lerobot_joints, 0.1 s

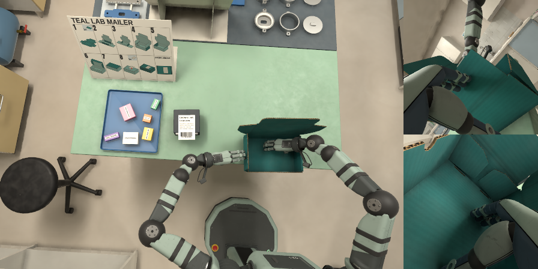R joints 112 10 29 74 -11 -40 -72, 547 -23 874, -9 4 -100, 11 99 3, 81, tips 12 -10 103, 18 88 105, 4 90 105, -11 90 102. L joints 96 69 63 99 -5 -46 -104, 487 181 953, 16 -66 -74, -16 72 -67, 81, tips 12 10 103, 17 -89 104, 3 -90 105, -11 -90 102. Torso joints 689. Base. Camera 404 333 1964, 18 0 -98, 6 -100 1
{"right_j1.pos": 112.3, "right_j2.pos": 10.2, "right_j3.pos": 29.2, "right_j4.pos": 73.7, "right_j5.pos": -10.9, "right_j6.pos": -39.9, "right_j7.pos": -72.3, "right_grip.pos": 100, "right_thumb_x.pos": 12.5, "right_thumb_y.pos": -10.4, "right_thumb_z.pos": 102.9, "right_index_x.pos": 17.5, "right_index_y.pos": 88.0, "right_index_z.pos": 104.6, "right_middle_x.pos": 3.5, "right_middle_y.pos": 89.9, "right_middle_z.pos": 105.2, "right_ring_x.pos": -10.8, "right_ring_y.pos": 90.0, "right_ring_z.pos": 102.4, "left_j1.pos": 95.8, "left_j2.pos": 68.8, "left_j3.pos": 63.1, "left_j4.pos": 98.6, "left_j5.pos": -4.8, "left_j6.pos": -46.4, "left_j7.pos": -103.5, "left_grip.pos": 100, "left_thumb_x.pos": 12.4, "left_thumb_y.pos": 10.3, "left_thumb_z.pos": 103.2, "left_index_x.pos": 17.4, "left_index_y.pos": -88.7, "left_index_z.pos": 104.3, "left_middle_x.pos": 3.1, "left_middle_y.pos": -89.6, "left_middle_z.pos": 104.8, "left_ring_x.pos": -10.5, "left_ring_y.pos": -90.1, "left_ring_z.pos": 102.3, "t1.pos": 689.3, "forward.pos": 0.0, "left.pos": 0.0, "turn_left.pos": 0.0}

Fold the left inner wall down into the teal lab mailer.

{"right_j1.pos": 111.6, "right_j2.pos": 9.1, "right_j3.pos": 28.6, "right_j4.pos": 72.8, "right_j5.pos": -9.9, "right_j6.pos": -40.5, "right_j7.pos": -71.9, "right_grip.pos": 100, "right_thumb_x.pos": 12.3, "right_thumb_y.pos": -10.2, "right_thumb_z.pos": 102.9, "right_index_x.pos": 17.6, "right_index_y.pos": 89.0, "right_index_z.pos": 104.2, "right_middle_x.pos": 3.0, "right_middle_y.pos": 86.8, "right_middle_z.pos": 107.1, "right_ring_x.pos": -10.7, "right_ring_y.pos": 90.0, "right_ring_z.pos": 102.4, "left_j1.pos": 95.9, "left_j2.pos": 66.4, "left_j3.pos": 63.5, "left_j4.pos": 97.4, "left_j5.pos": -4.8, "left_j6.pos": -45.8, "left_j7.pos": -102.7, "left_grip.pos": 100, "left_thumb_x.pos": 12.5, "left_thumb_y.pos": 10.2, "left_thumb_z.pos": 103.2, "left_index_x.pos": 17.6, "left_index_y.pos": -91.9, "left_index_z.pos": 102.9, "left_middle_x.pos": 3.8, "left_middle_y.pos": -89.7, "left_middle_z.pos": 104.7, "left_ring_x.pos": -10.3, "left_ring_y.pos": -89.9, "left_ring_z.pos": 102.1, "t1.pos": 688.8, "forward.pos": 0.0, "left.pos": 0.0, "turn_left.pos": 0.0}
